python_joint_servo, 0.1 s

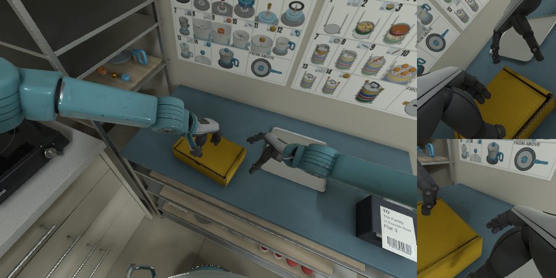R joints 42 51 -72 105 22 -32 91, 476 -142 78, 6 58 -81, 100 -9 1, 96, tips 15 -12 123, 21 106 124, 4 106 125. L joints 91 20 -117 95 54 -35 55, 476 2 119, -5 -1 -100, -73 69 3, 51, tips 15 -14 124, 21 -80 125, 4 -80 125. Torso joints 392. Base. Head 0 52. Camera 117 0 622, 61 0 -79, 0 -100 0
right.servo_j([0.737, 0.888, -1.254, 1.834, 0.381, -0.558, 1.592])
right.gripper.move(0.096)
right.move_thumb(0.015, -0.012, 0.123)
right.move_index(0.021, 0.106, 0.124)
right.move_middle(0.004, 0.106, 0.125)
left.servo_j([1.591, 0.356, -2.034, 1.664, 0.935, -0.614, 0.967])
left.gripper.move(0.051)
left.move_thumb(0.015, -0.014, 0.124)
left.move_index(0.021, -0.080, 0.125)
left.move_middle(0.004, -0.080, 0.125)
torso.move(0.392)
base.move(0.000, 0.000, 0.000)
head.move(0.000, 0.908)

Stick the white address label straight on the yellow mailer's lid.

right.servo_j([0.613, 0.994, -1.173, 2.013, 0.159, -0.638, 1.674])
right.move_index(0.022, 0.105, 0.125)
right.move_middle(0.004, 0.107, 0.125)
left.servo_j([1.562, 0.489, -2.043, 1.645, 0.896, -0.445, 0.954])
left.gripper.move(0.044)
left.move_thumb(0.015, -0.018, 0.124)
left.move_index(0.021, -0.075, 0.125)
left.move_middle(0.004, -0.075, 0.125)
head.move(0.002, 0.908)
